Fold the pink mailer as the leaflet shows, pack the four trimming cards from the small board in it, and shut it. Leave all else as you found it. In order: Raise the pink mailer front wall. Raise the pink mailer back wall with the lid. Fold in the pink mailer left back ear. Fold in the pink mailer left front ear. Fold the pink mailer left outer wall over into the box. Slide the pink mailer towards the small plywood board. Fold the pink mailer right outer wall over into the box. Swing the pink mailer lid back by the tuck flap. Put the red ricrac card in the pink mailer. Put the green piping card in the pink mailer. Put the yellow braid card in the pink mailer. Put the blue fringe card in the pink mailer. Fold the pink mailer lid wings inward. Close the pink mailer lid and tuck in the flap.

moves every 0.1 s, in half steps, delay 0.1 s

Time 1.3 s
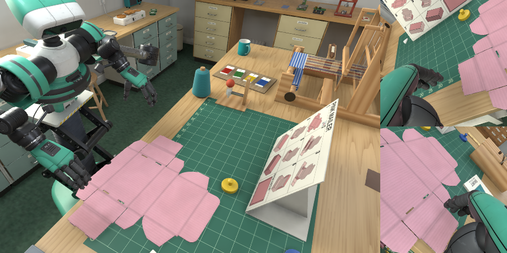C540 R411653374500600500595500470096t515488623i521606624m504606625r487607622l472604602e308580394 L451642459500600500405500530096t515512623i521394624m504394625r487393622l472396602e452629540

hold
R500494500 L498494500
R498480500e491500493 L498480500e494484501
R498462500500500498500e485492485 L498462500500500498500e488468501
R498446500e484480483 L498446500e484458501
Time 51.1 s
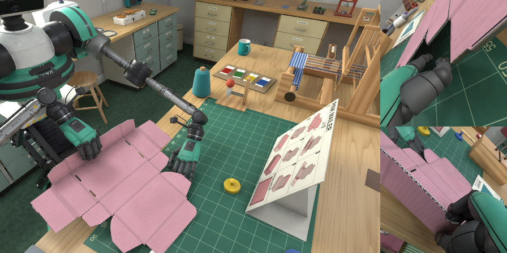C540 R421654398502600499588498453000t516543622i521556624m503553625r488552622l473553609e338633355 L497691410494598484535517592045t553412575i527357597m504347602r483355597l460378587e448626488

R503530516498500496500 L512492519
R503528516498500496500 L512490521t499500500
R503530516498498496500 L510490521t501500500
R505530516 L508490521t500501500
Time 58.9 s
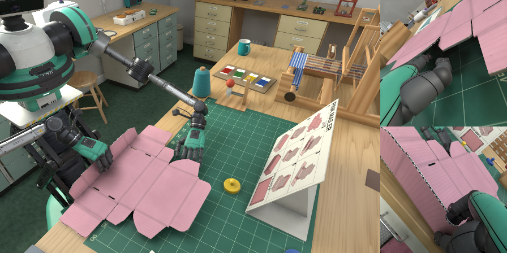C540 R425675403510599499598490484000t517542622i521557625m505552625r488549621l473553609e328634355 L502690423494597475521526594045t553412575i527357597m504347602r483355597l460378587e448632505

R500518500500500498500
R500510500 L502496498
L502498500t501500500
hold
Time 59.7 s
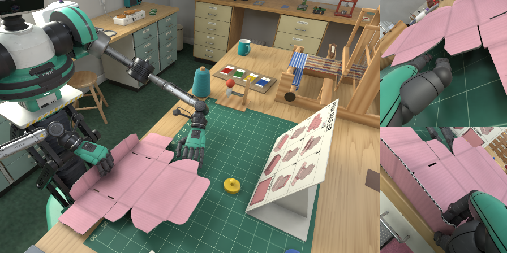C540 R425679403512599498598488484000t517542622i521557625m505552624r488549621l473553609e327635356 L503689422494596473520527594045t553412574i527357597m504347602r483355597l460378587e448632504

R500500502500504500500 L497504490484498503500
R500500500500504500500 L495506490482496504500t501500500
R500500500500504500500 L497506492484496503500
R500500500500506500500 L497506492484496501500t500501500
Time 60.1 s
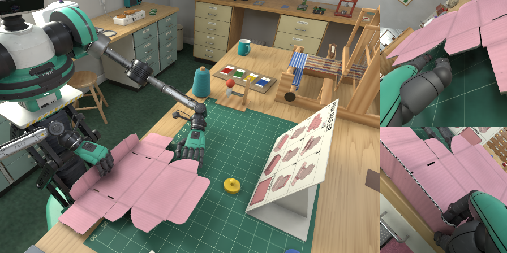C540 R425679403512599498597488481000t517542622i521557625m505552624r488549621l473553609e327636356 L502690420493593463517538591045t553412574i527357597m504347602r483355597l460378587e447634503

L497506490482496502500
R500500500500504502500 L495506490482498502500
R500500500500506502500e508498499 L497504490484498501500
L497506492486498503500
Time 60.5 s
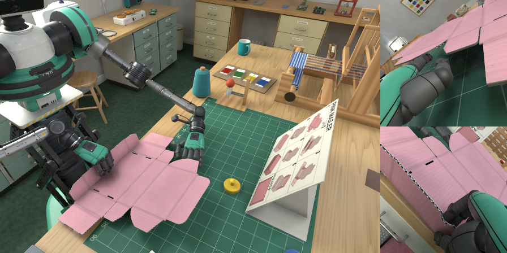C540 R425679403512599497597488478000t517542622i521557625m505552625r488549621l473553609e328637357 L501691418492588452515548586046t552413574i527357597m504347602r483355597l460378587e445636502

R500500500500502500500 L497504494490498503500
Lt501499501
hold
Lt500499500
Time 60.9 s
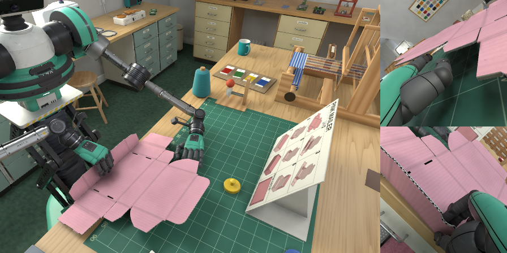C540 R425679403512599497596488476000t517542622i521557625m505553625r488549621l473553609e329636357 L501692416491585447513553584046t553412575i527357597m504347602r483355597l460378587e444637500

Rt497516493i499489496m500497499 Lt499500499
hold
R500500500500502500500t498508497i500495498m500498499
Rt501500500i501500500m500499500
Rt501499500i501501500m500501500r500501500l500501500 Lt501500500
Rt500499500i500502500m500502500r500502500l500502500
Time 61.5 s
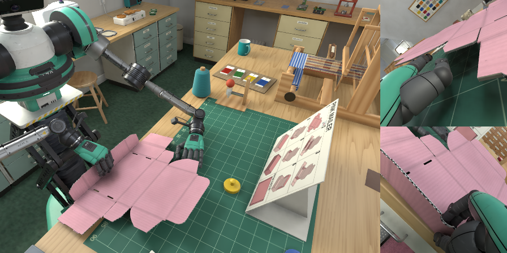C540 R425679403512599497596488475000t517540623i521557625m505553625r488549621l473553609e329637357 L501692416491585448513553584045t552412574i527357597m504347602r483355597l460378587e444637500

Rt499499499i500503500m500503500r500503500l500503500
Rt499499499i500503500m500503500r500504500l500504500
Rt499490500i500509500m500511500r500512500l500509500
Rt498481501i500514500m500515500r500515500l500516500 Lt499500500
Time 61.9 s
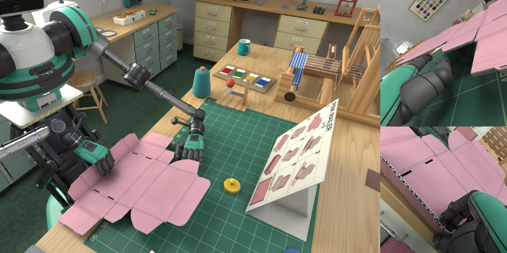C540 R425679403512599497596488475005t517538622i521561625m505556625r488553621l473557609e329637357 L501692416491585448513553584045t553412574i527357597m504347602r483355597l460378587e444637500

Rt498478502i500518501m500518501r500518501l499517501
Rt499480502i500519501m500520501r500518501l499521500 Lt501500500
Rt500482501i500518500m500519500r500521501l499521499 Lt501500500
Rt500482500i500518500m500519500r500523500l500520497 Lt500501500
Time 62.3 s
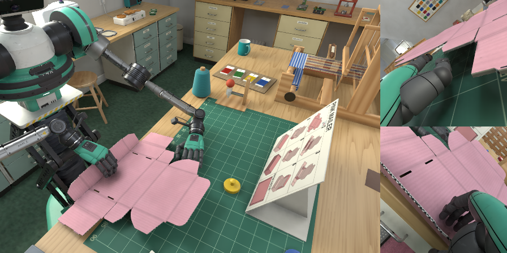C540 R425679403512599497596488475052t515513625i521583626m505579626r488576622l472580610e329637357 L501692416491585448513553584045t553412574i527357597m504347602r483355597l460378587e444637500

Rt500482499i500514500m500518499r500519500l501516495 Lt499500500
Rt500483498i500514499m500518500r500517499l501513494
Rm499514499
Rt500494499i500505499m499510500r500509499
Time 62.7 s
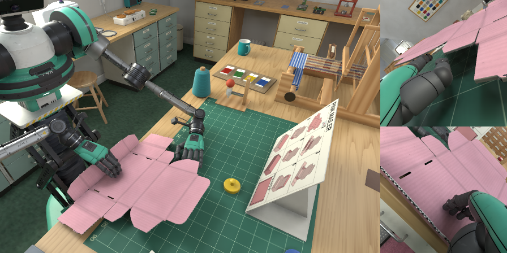C540 R425679403512599497596488475096t515492624i521603625m504603625r488601622l472602604e329637357 L501692417491585448513553584046t553412574i527357597m504347602r483355597l460378587e444637500

Lt501500500
Rm500503500
Lt500500499
Rm501500500 Lt499500500
Rm500499500
hold
Rm500498500
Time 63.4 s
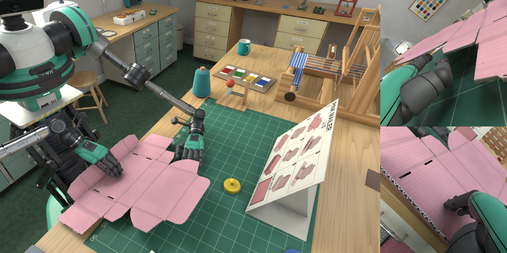C540 R425679403512599497596488475096t515488623i521605624m504609625r488607621l472604603e329637357 L501692416491585448513553584045t552412574i527357597m504347602r483355597l460378587e444637500

Rm500497500 Lt501500500
hold
hold
Rm500498501
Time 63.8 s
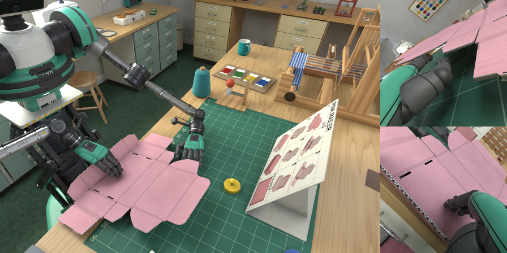C540 R425679403512599497596488475096t515488623i521605624m504608625r488607621l472604603e329637357 L501692416491585448513553584045t553412574i527357597m504347602r483355597l460378587e444637500

hold
Lt499500500
Rm500498500
Lt501500500
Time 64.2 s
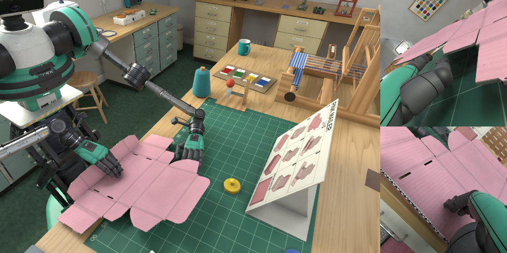C540 R425679403512599497596488475096t515488623i521605624m504607625r488607621l472604603e329637357 L501692416491585448513553584045t553412574i527357597m504347602r483355597l460378587e444637500

Lt501500500
Lt500500499
Lt499500500
Rm501500500
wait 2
Lt501500500
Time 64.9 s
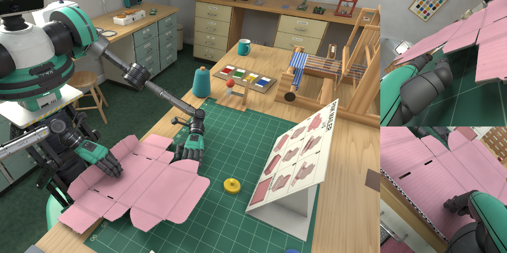C540 R425679403512599497596488475096t515488623i521605624m505605625r488607621l472604603e329637357 L501692416491585448513553584045t552412575i527357597m504347602r483355597l460378587e444637500

Rm500501500
Lt500500499
Lt499500500
hold
R500498502m499501500
R502494504
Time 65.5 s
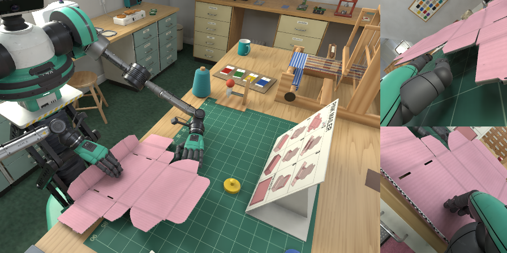C540 R425679403512599497596488475096t515488623i521605624m505606625r488607621l472604603e329637357 L501692416491585448513553584045t552412574i527357597m504347602r483355597l460378587e444637500

R505492508500502500500 Lt501500500
R507494513500508498500
R509498515500514496500
R507500515500516496500
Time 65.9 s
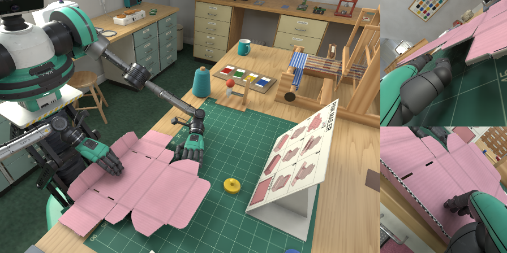C540 R426678405512599496595487472096t515488623i521605624m504607625r488607621l472604603e330638358 L501692416491585448513553584045t553412575i527357597m504347602r483355597l460378587e444637500

R505500514498516498500
R505500516498518498500
R506500518500516496500
R506502522500514496500
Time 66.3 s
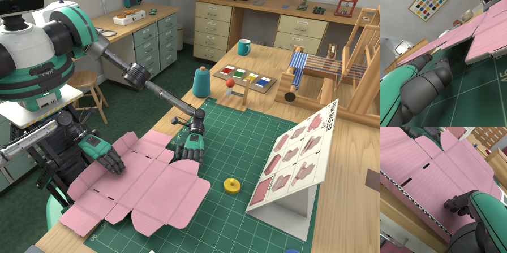C540 R428678408514599494591485461096t515488623i521605624m504607625r488607621l472604603e334642363 L501692416491585448513553584045t553412575i527357597m504347602r483355597l460378587e444637500

R506506522498512496500
R506510522498512498500
R505516516
R503520510500504500500
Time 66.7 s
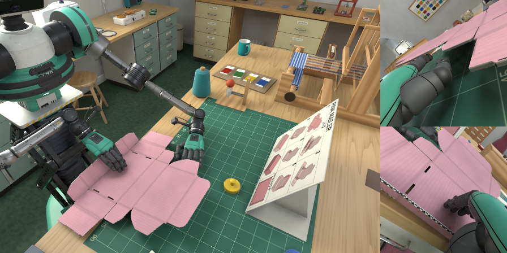C540 R429680412515599492587483453096t515488623i521605624m504607625r488607621l472604603e338647368 L501692417491585448513553584045t553412575i527357597m504347602r483355597l460378587e444637500

R500520504
R498520502500500500500m501499500
R498518502
Rm502497501
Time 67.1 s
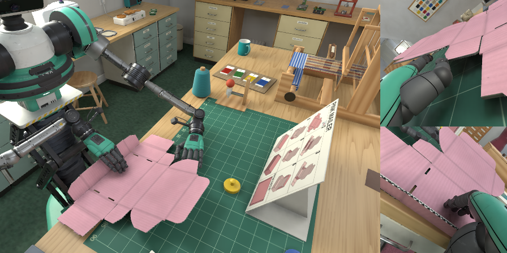C540 R430682413517598491586481452096t515488623i521605624m503609624r488607621l472604603e338648370 L501692417492585448513553584045t553412574i527358598m504347602r483355597l460378587e444637500

Rm502496502
Rm502495502
hold
R500510500m503494502
R500514500m503493503
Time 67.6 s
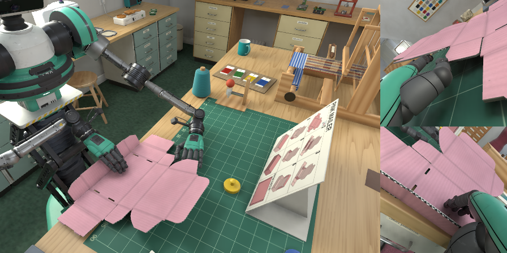C540 R429683413517598490586480452096t515488623i521605624m503609624r488607621l472604603e338648370 L501692417492585448513553584045t553412575i527358599m504347602r483355597l460378587e444637500

R500520500
R498520502m503493503
R498520502
R498520502m503492502
